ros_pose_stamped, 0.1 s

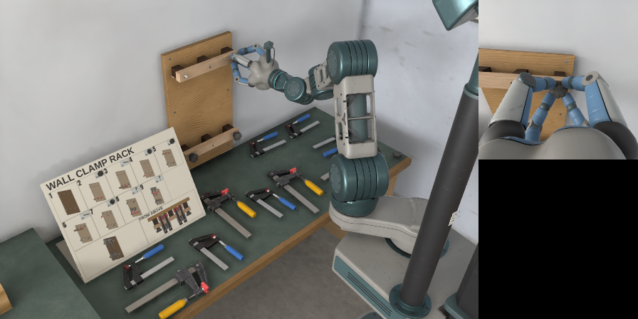R 765 53 415, 99 12 -1, 9 -75 -66, 24, tips 0 -20 157, 23 0 156, 0 22 157, -20 0 157. Base. Camera -404 855 1119, 65 -45 -61, -57 -82 0
pose: {position: {x: 0.7653, y: 0.0526, z: 0.4152}, orientation: {x: -0.677, y: 0.209, z: -0.644, w: 0.288}}
gripper: {position: 0.0236}
thumb: {thumb_x: 0.0000, thumb_y: -0.0201, thumb_z: 0.1567}
index: {index_x: 0.0227, index_y: 0.0000, index_z: 0.1563}
middle: {middle_x: 0.0000, middle_y: 0.0225, middle_z: 0.1573}
ring: {ring_x: -0.0202, ring_y: 0.0000, ring_z: 0.1566}
base: {forward: 0.0000, left: 0.0000, turn_left: 0.000}

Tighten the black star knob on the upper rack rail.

pose: {position: {x: 0.7657, y: 0.0513, z: 0.4172}, orientation: {x: -0.623, y: 0.334, z: -0.582, w: 0.403}}
gripper: {position: 0.0090}
thumb: {thumb_x: 0.0000, thumb_y: -0.0097, thumb_z: 0.1520}
index: {index_x: 0.0097, index_y: -0.0020, index_z: 0.1503}
middle: {middle_x: -0.0020, middle_y: 0.0043, middle_z: 0.1481}
ring: {ring_x: -0.0033, ring_y: -0.0020, ring_z: 0.1476}
